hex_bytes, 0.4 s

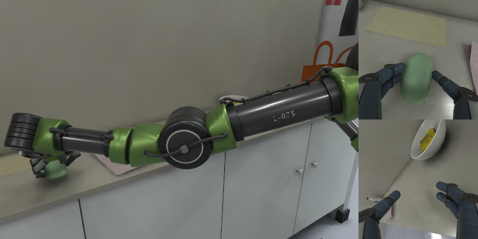R 354 351 1096, -83 42 36, 54 77 33, 70, tips 0 -44 145, 12 43 147, -12 43 147. L -365 394 687, -41 77 50, 77 0 64, 52, tips 0 34 145, 12 -33 146, -12 -37 147. Camera 436, 0 35 94, 100 1 0

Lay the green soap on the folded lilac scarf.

8008008008008008007248008008008008008008008008008BAADA6FA800800800B48800800800800800800800800800
